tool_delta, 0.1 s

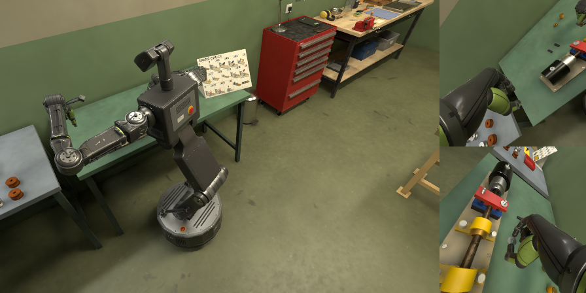R -494 1039 1399, 0 100 0, -90 0 -44, 10, tips 18 29 107, 18 63 108, 6 44 65, -10 42 58, -22 41 52. L -744 824 995, 0 100 0, 49 0 -87, 13, tips 15 -27 124, 15 -67 125, 6 -43 74, -10 -40 66, -21 -39 59. Base. Camera 1980, 0 71 71, 100 0 0

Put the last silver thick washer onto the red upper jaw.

R545530496500500492490t500504498i501495497m500500500r500500500l500500500 L500500500500500500499t500500500i500500500m500500500r500500500l501500499 B500500500
